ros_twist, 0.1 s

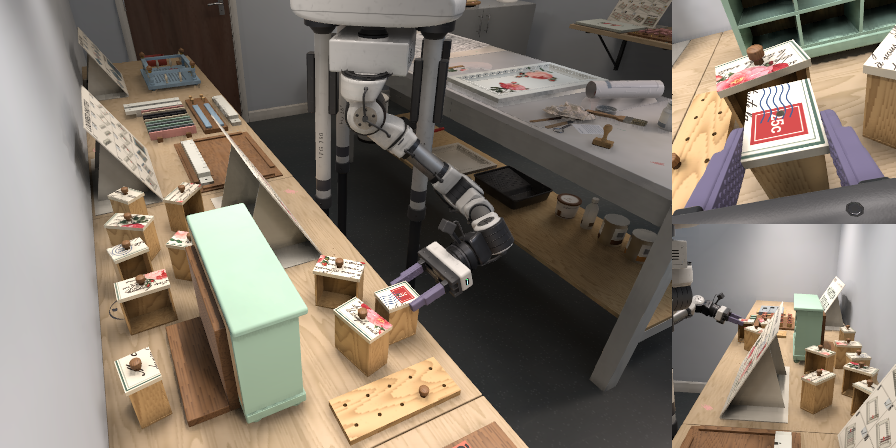R 710 178 100, 62 -71 -33, -75 -66 0, 56. Base. Camera 1406 208 718, -81 -20 -55, -24 97 0

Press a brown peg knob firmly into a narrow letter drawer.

twist: {linear: {x: 0.000, y: 0.000, z: -0.013}, angular: {x: 0.00, y: 0.00, z: 0.00}}
gripper: {position: 0.046}
cmd_vel: {linear: {x: 0.000, y: 0.000}, angular: {z: 0.00}}
